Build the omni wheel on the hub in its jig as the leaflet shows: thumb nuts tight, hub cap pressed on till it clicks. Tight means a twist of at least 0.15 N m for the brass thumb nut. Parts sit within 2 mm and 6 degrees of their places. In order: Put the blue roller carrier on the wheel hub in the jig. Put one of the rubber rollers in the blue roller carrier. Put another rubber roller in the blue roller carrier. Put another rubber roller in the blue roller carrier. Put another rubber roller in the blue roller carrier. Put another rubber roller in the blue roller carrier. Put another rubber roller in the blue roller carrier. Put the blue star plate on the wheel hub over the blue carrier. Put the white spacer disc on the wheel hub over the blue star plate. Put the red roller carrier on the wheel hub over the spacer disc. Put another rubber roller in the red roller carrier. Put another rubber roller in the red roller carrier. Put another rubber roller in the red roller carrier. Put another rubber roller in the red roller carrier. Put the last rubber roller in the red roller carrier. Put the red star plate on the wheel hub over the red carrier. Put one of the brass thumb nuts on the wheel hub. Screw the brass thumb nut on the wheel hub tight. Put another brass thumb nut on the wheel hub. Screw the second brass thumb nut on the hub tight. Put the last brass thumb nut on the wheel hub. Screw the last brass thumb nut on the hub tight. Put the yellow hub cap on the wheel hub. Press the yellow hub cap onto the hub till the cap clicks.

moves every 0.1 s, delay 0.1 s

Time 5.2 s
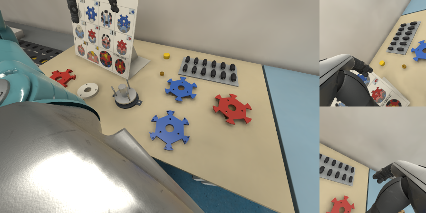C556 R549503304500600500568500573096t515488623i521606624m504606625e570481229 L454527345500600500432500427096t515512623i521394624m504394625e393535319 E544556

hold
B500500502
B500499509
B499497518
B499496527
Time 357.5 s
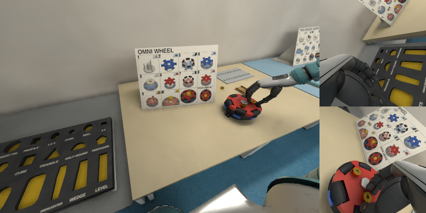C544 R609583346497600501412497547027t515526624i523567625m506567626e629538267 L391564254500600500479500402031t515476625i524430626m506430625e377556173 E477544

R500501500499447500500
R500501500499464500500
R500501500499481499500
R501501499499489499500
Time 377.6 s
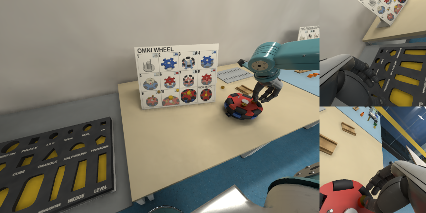C544 R610581345505600500599495510013t515539621i524567626m506567625e617511283 L391562253500600500479500402031t515476625i524430626m506430625e377556174 E477544

R497506497499452501500t499474504e505482459
R497506496498451501500t498471505
R497507495498451501500t498469505
R498508495498452501500t499470504
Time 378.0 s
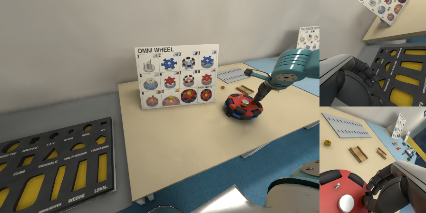C544 R610582346504600503578495563014t515538621i524567626m506567625e619504267 L391562254500600500479500402031t515476625i524430626m506430625e377556174 E477544

R501503499500457500500t501500500
R502500499500465500500t502514499
R502500499500471500500t502517499e498496493
R502500500500474500500e510515489
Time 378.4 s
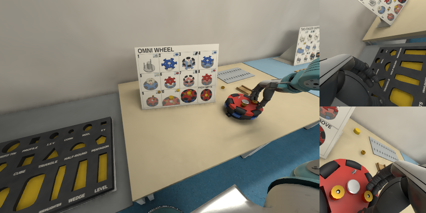C544 R609583344501600502519498598037t514516625i524567626m506567625e618500258 L391562254500600500479500402031t515476625i524430626m506430625e377556174 E477544

R502502500501475500500
R501505500500476501500
R499506500500484500500
R498505500500493500500
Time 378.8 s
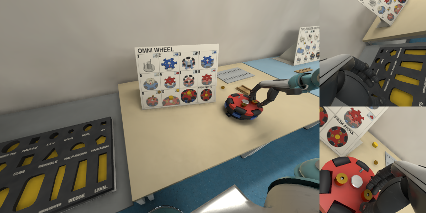C544 R609584344500600503484497599027t516526625i524567626m506567625e624510253 L391562254500600500479500402031t515476625i524430626m506430625e377556174 E477544

hold
hold
hold
hold
hold
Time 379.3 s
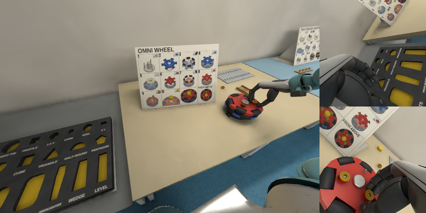C544 R609584345500600503478497598026t515526624i524567626m506567625e625513253 L391562254500600500479500402031t515476625i524430626m506430625e377556174 E477544

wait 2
Ri500498500m500499500
Rt500506500i500493500m500494500
Rt500511500i500489500m500489500
Rt500506499i500497499m500498499
Rt501514496i499492497m500494497
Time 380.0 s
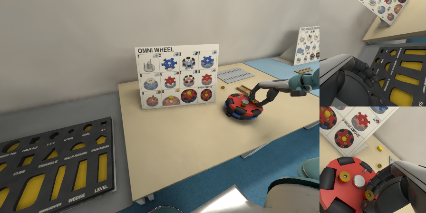C544 R609584345500600503478497598018t515530625i524563626m506562625e625512253 L391562254500600500479500402031t515476625i524430626m506430625e377556174 E477544

R500504499t502523491i497487495m499489495
Rt503525490i497484495m499487495
R499502500500507500500t503521492
R498502501500516500500m500495498
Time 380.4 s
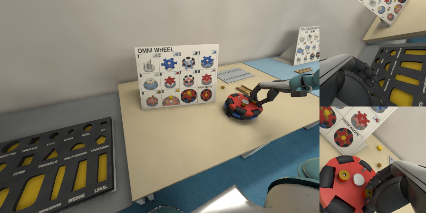C544 R610584345500600503479497598001t513541622i524561626m505551621e625513253 L391562254500600500479500402031t515476625i524430626m506430625e377556174 E477544

R495503502500522500500e482467514
R494503501500524501500i497483494e489481511
R492503500500526502500m500499500e498497507
R491503500500529501500t504509497i498488496
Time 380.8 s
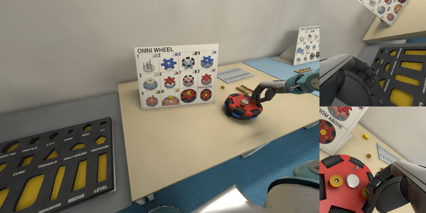C544 R610585345501600503511497599000t513550619i524558625m505550621e619502256 L391562254500600500479500402031t515476625i524430626m506430625e376557174 E477544

R490502501500531500500t504503499i498490497m501499500
R490502501501532500500t503500501m501499501
R490502501501533501500t503498501i498493498m501499501
R489502501501533501500t502496502m500500501
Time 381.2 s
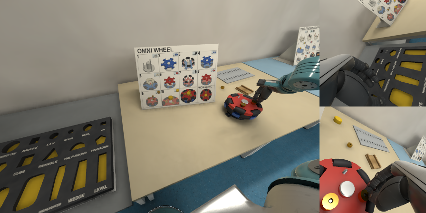C544 R611585345503600503554496584000t514552618i524555625m506551622e620505260 L391562254500600500479500402031t515476625i524430626m506430625e376557174 E477544

R489502502500533501500t502494503i499496499m500501502
R489502502500529502500t502493504
R489502502501523502500t501492504i500497499m501501502
R489502503501514501500t501490504i499497499
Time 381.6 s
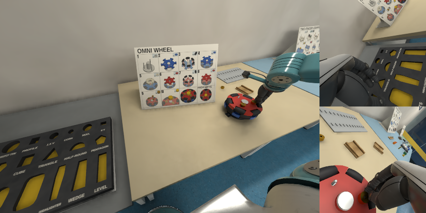C544 R610584344504600501585496553000t515553618i524555625m505552623e621511270 L391562254500600500479500402031t515476625i524430626m506430625e376556174 E477544

R489502503501506501500t501488504i499498499m501502501
Rt500482506i500501500m501504502
R492502502t501479508
Rt501477509m501503502
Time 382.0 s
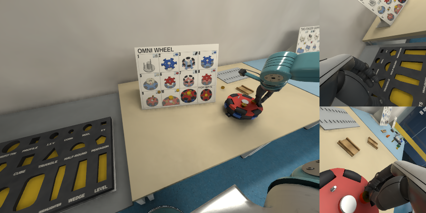C544 R610584344505600501590495544000t514555617i524556625m506554623e622514274 L391562254500600500479500402031t515476625i524430626m506430625e377556174 E477544

Rt502474509
Rt502471509
Rt502468509i500499500
R490503502500499502500t502459508i500505500m500507501
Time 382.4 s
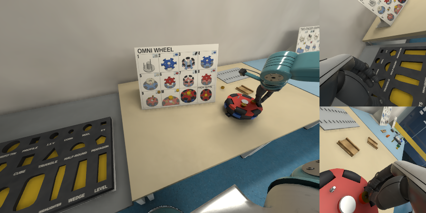C544 R610584345505600501590495544000t515553619i524557625m506554624e621514274 L391562254500600500479500402031t515476625i524430626m506430625e376556174 E477544

R487502503t503448505i501510500m500513501
R484500504500489503500t504443504m500514502
R484496504500469503500t506444504i499506500
R485497501500453503500t509450504i499502500
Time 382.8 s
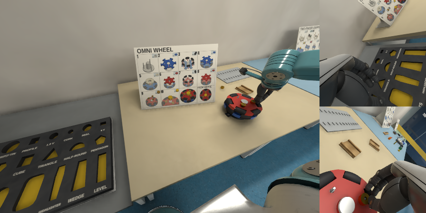C544 R609583345504600501588496548005t509544619i525565625m506564625e621513273 L391562254500600500479500402031t515476625i524430626m506430625e376557174 E477544

R495497500501447500500t509485501m500501500
R501498499501450501500t500519501m500499499
R502499499501460501500t499526501m501498499e494486479
R500499500502468500500t498520499e493486491
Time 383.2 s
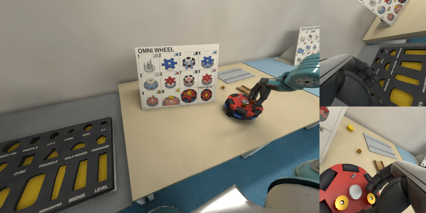C544 R606583345500600502537498593047t518506625i524567625m506569626e621506259 L391562254500600500479500402031t515476625i524430626m506430625e377556174 E477544

R500499501502471500500t498510499m500499500e500499493
R502500501501472500500
R502504501501473500500
R500505500500480500500
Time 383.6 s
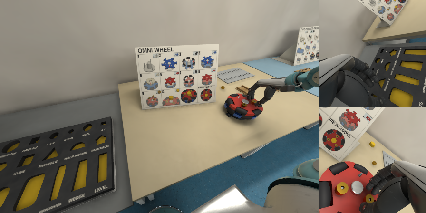C544 R607583346499600503490496599027t516525624i524567625m506567625e622506255 L391562254500600500479500402031t515476625i524430626m506430625e377556174 E477544

R499505500
hold
hold
R500501499500500500500
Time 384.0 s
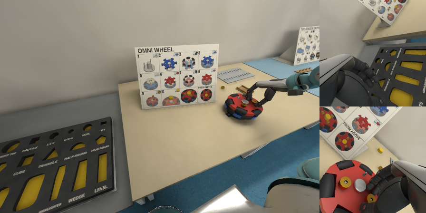C544 R607584346498600503478496597026t515526624i524567625m506567625e625513254 L391562254500600500479500402031t515476625i524430626m506430625e377556174 E477544

hold
Ri500501500
Rt500503500i500497500m500496500
Rt500509500i500491500m500491500
Rt500502500i500499500m500499500
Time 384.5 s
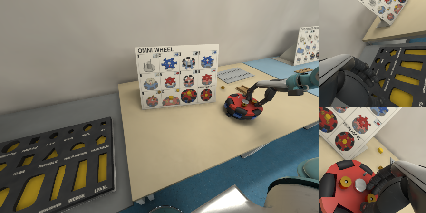C544 R607584345498600503478496597025t516527624i524567625m506566625e625513254 L391562254500600500479500402031t515476625i524430626m506430625e377556174 E477544

Rt500510497i499495498m500496498
Rt501519494i499490497m500491496
R499501500t502526490i498485496m499487495
R500500500500503500500i499489497m499487495
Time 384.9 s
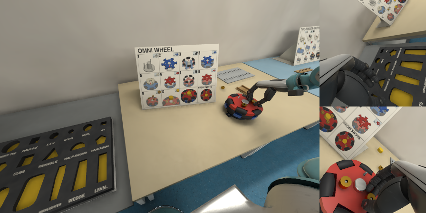C544 R607584345498600503478496597013t516533624i523561624m506562625e625513254 L391562254500600500479500402031t515476625i524430626m506430625e377556174 E477544

R503500501500513499500i500497499m499486494
R505500500500523499500e483467509
R504500500500527499500m500485493e489479507
R503500500500528499500e497496504
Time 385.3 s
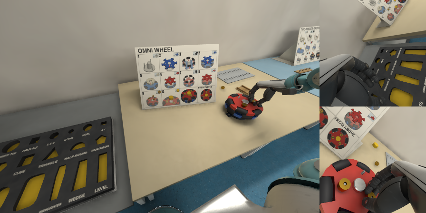C544 R607584345499600503494497600009t516535623i523556623m506563625e622506256 L391562254500600500479500402031t515476625i524430626m506430625e377556174 E477544

R503500501500529500500
R504500501500530500500
R505500501500531499500i499499500m498481492
R505500501500531499500
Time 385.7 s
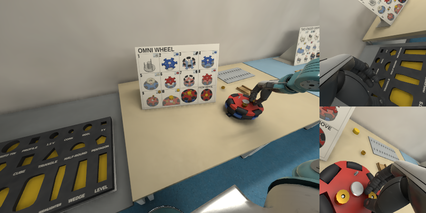C544 R607584345500600503533497594009t512536623i523554623m508565626e622506258 L391562253500600500479500402031t515476625i524430626m506430625e377556174 E477544

R504499500500526499500t506521492i499498500m497481492
R505500499500520499500t503520492m497481491
R505500498500512499500t500519492
Rt496518493i500496499
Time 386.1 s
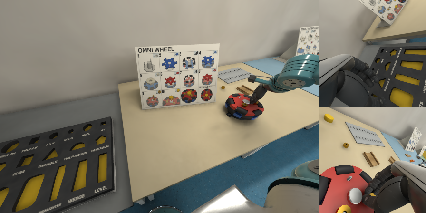C544 R607584345502600503563497577003t521540622i523555624m506561626e622509264 L391562253500600500479500402031t515476625i524430626m506430625e377556173 E477544

hold
Rt494517493
hold
R504500497t496510496i499499499m500490495
R504499496t500501500i500501500m500499500
Rt500499500i500501500m500501500
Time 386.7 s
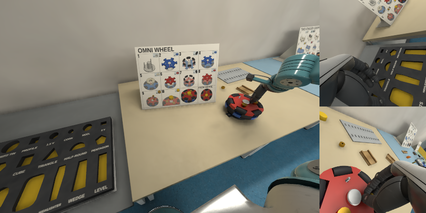C544 R607584345502600503566496575003t522540623i523554624m506562626e622509265 L391562253500600500479500402031t515476625i524430626m506430625e377556174 E477544

R504499496t499498500i500501500m500501500
R503499497t499497500i500501500m500501499
R502498498t498497500i500501499m500502499
R502498498499494500500t494491501i500507500m500506499
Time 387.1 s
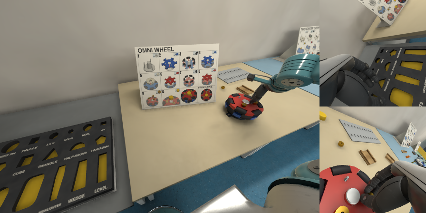C544 R608584345502600503567496574009t524538623i524558625m506564626e622509264 L391562253500600500479500402031t515476625i524430626m506430625e377556174 E477544

R502498498499481500500t491489501i500509500
R502499499500470500500t490489501i499509501m500502500
R501499499500466500500t495494501i499504501
R501500500500469500500t499499500m500498500
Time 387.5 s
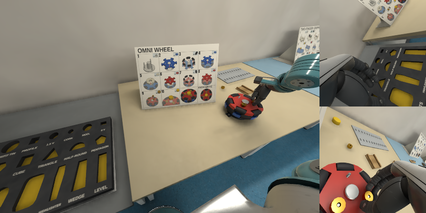C544 R608583344502600503547497588026t516527624i524567625m506569625e622506259 L391562253500600500479500402031t515476625i524430626m506430625e377556174 E477544

R501500500501475500500i500499500
R501500500501484500500t501502500
R500502500500492500500
R500503500
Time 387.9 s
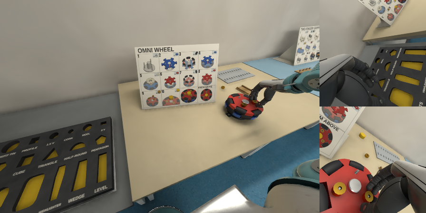C544 R608583344501600504513496599027t515526624i524568625m506568625e621504255 L391562253500600500479500402031t515476625i524430626m506430625e377556174 E477544

R500503500
hold
hold
Rt500502500i500498500m500498500
Rt500507500i500493500m500493500
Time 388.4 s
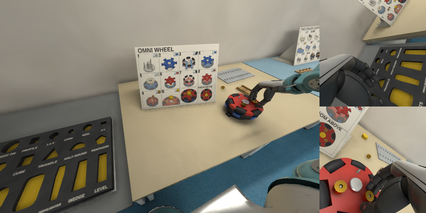C544 R608584344501600503511497599026t515526624i524568625m506567625e621504255 L391562253500600500479500402031t515476625i524430626m506430625e377556174 E477544

Rt500506500m500494500
Rt500507498i500497499m500497499
Rt501515495i499493498m500493497
Rt502524491i498489496m499489495
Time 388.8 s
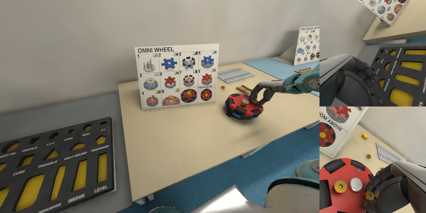C544 R608584344501600503511497599014t515533624i524562625m506562625e621504255 L391562253500600500479500402031t515476625i524430626m506430625e377556174 E477544

R500500501500501500500t503523491i498488496
R500500501500509500500
R500500501500518500500t503523491
R501499501501523500500
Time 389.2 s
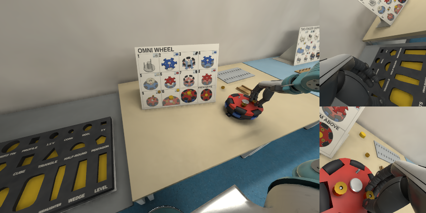C544 R608584344501600503519497598012t514534623i524561625m505561624e621504256 L391562253500600500479500402031t515476625i524430626m506430625e377556174 E477544

R501499501501524500500t505523491
R501499501500524500500
R501500501500524500500t508524491m500489495
R501500501500524500500
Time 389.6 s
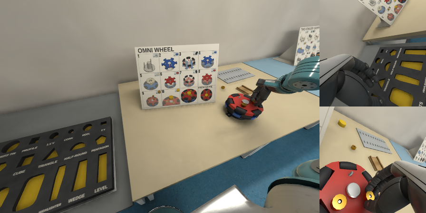C544 R608584344501600503550497586012t510534623i524560625m506561625e622507259 L391562253500600500479500402031t515476625i524430626m506430625e377556174 E477544

R500500501500524500500t511524491
R500500501500524500500
R500500501500524500500
R499499501500520500500t514523491
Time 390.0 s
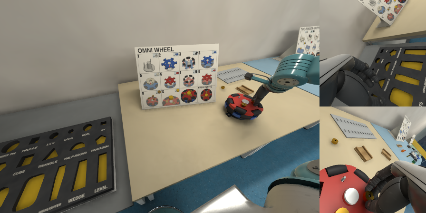C544 R608584344502600503573497568010t508535623i524560625m506559624e622510266 L391562253500600500479500402031t515476625i524430626m506430625e377556174 E477544

R499500501500515500500
R500500501500509500500t516524491i497489496m500491496
hold
hold
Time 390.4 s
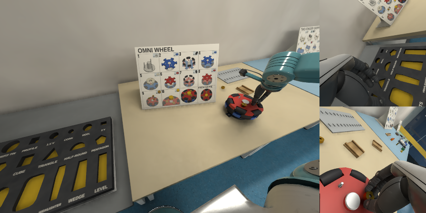C544 R608584345503600503587496550011t512534624i524560625m506561624e623514272 L391562253500600500479500402031t515476625i524430626m506430625e377556174 E477544

R501499500t509520493i498491497m499491497
Rt503508498i499497499m500497499
R501498501t499500500i500501500m500501500
R501498500499499500500t500499500
R500498500500489500500t501499500i500502500m500502500
R500498500500479500500t501499500i500502500m500502500
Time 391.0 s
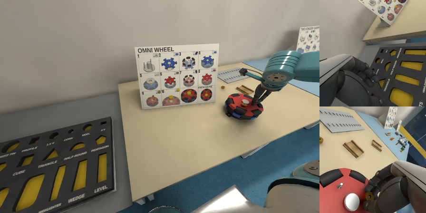C544 R608584345503600502587497550015t512531624i525561625m506562625e622514272 L391562253500600500479500402031t515476625i524430626m506430625e377556174 E477544

R500498499500474500500t501496500i500505500m500505500
R500499499500473500500t502495499
R500500500500472500500t502496499i499503500
R501500500500473500500t502498500
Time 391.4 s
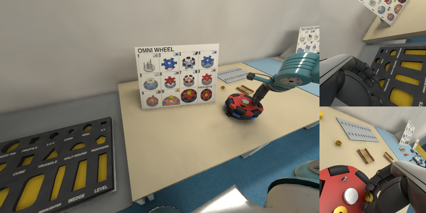C544 R608583345502600503565496576023t513528624i525565625m506566625e622509263 L391562253500600500479500402031t515476625i524430626m506430625e377556174 E477544

R501500500500478500500t501500501
R501500500500485500500i500501501
R500502500500492500500
R500503500
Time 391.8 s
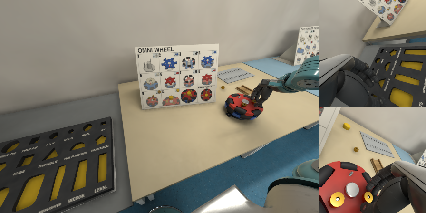C544 R608583345502600503538496592026t515526624i524567625m506567625e622506257 L391562253500600500479500402031t515476625i524430626m506430625e377556174 E477544

hold
R499501500500500501500
hold
hold
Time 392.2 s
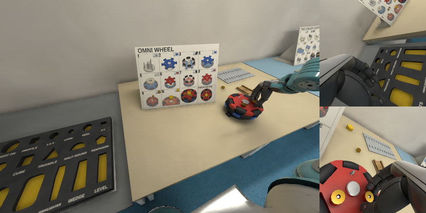C544 R608584345501600503536496593026t515526625i524567626m506567625e622507257 L391562253500600500479500402031t515476625i524430626m506430625e377556174 E477544

hold
hold
Rt500501500i500498500
Rt500507500i500493500m500495501
Rt500506500m500489501
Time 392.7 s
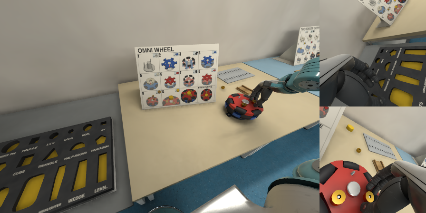C544 R608584345501600503536497593026t515527625i524567626m506567625e622507257 L391562253500600500479500402031t515476625i524430626m506430625e377556174 E477544

Rt500505499i500493499m500490500
Rt500500499i500494499
Rt501508498m500497498
R500500499t502519495i498492498m500494496
Rt503528490i497489495m499490494
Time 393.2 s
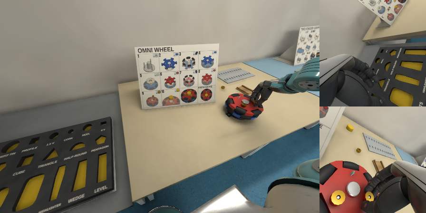C544 R608584345501600503536496593016t515529624i524560626m506560626e622507257 L391562253500600500479500402031t515476625i524430626m506430625e377556174 E477544

Rt502520494i498491497m499492496
R501500500500506499500t502518494i498490496
R501500500500517499500
R501500500500524499500
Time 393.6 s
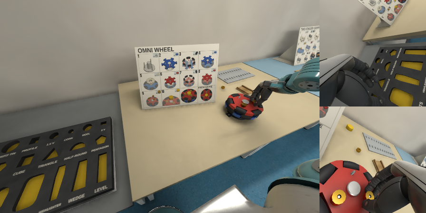C544 R608584344501600503538496592013t514532624i524560626m506560625e622507257 L391562253500600500479500402031t515476625i524430626m506430625e377556174 E477544

R501500500500526500500
R502500500500527500500t504519493m500490495
R502500499500527500500t505522492i498491497m500488495
R501499500500524500500t505524491i498489496m500488494
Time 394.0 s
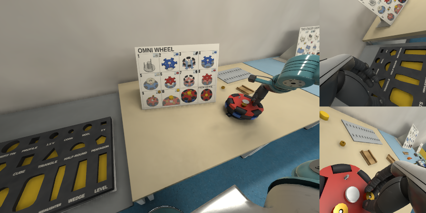C544 R608584345502600503568496573012t513533624i524559625m506561625e623510264 L391562253500600500479500402031t515476625i524430626m506430625e377556174 E477544

R501499500500518499500t506525491
R501500500500511499500t508524491
R501500499500505500500t509524490m499488494
R502499499
